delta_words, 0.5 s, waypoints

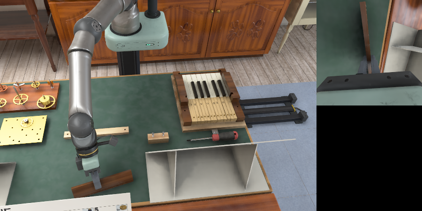R -187 860 375, 16 87 -47, 28 -50 -82, 9. Base. Camera 891, 2 76 65, 100 -2 0

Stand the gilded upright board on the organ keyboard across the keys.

R left 6 up 36 away 17 tipaway 0 close 9
